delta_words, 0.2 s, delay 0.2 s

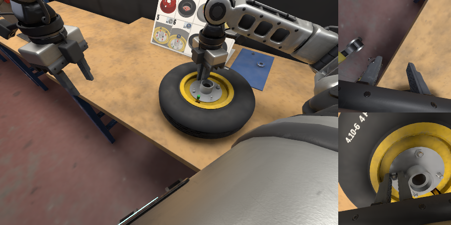R 113 324 380, 0 100 -1, 39 -1 -92, 14. L -234 256 283, 0 100 0, 30 0 95, 50. Base. Head -32 54. Camera 408, 0 81 59, 100 0 0

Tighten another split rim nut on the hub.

R up 2 away 1 tipaway 1 ccw 3 close 14 L right 0 B500500500
